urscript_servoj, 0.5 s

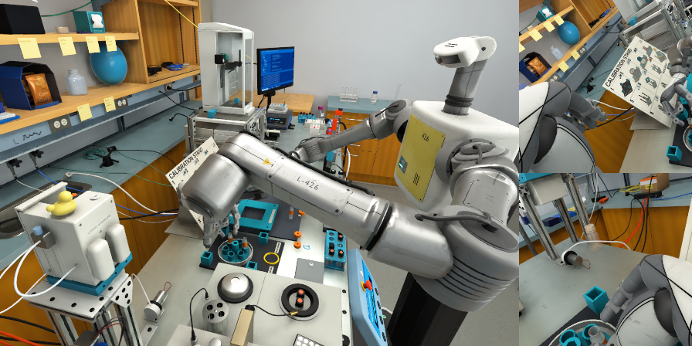R joints 51 28 -55 77 81 -34 35, 719 49 77, -27 71 -65, 94 35 -2, 15, tips 15 29 134, 16 73 135, 7 47 76, -11 43 70. L joints 68 73 -50 84 121 -59 -38, 726 336 351, 13 -23 -96, -50 83 -26, 104, tips 9 10 133, 25 -112 135, 6 -113 135, -11 -113 131. Torso joints 856. Base. Camera 577 830 731, 4 -89 -46, -100 -6 3
servoj([0.8944, 0.4808, -0.9554, 1.3464, 1.4071, -0.5921, 0.6180]) # right
rq_move(219) # right
set_thumb([0.015, 0.029, 0.134]) # right
set_index([0.016, 0.073, 0.135]) # right
set_middle([0.007, 0.047, 0.076]) # right
set_ring([-0.011, 0.043, 0.070]) # right
servoj([1.1947, 1.2683, -0.8767, 1.4619, 2.1199, -1.0339, -0.6694]) # left
rq_move(0) # left
set_thumb([0.009, 0.010, 0.133]) # left
set_index([0.025, -0.112, 0.135]) # left
set_middle([0.006, -0.113, 0.135]) # left
set_ring([-0.011, -0.113, 0.131]) # left
set_torso([0.856])
set_base([0.000, 0.000, 0.0000])

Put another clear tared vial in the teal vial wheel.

servoj([0.8385, 0.7150, -0.9592, 1.6684, 1.3716, -0.6778, 0.5529]) # right
set_thumb([0.015, 0.028, 0.135]) # right
set_index([0.016, 0.072, 0.135]) # right
set_middle([0.006, 0.047, 0.080]) # right
set_ring([-0.011, 0.043, 0.071]) # right
set_base([0.000, 0.000, 0.0004])
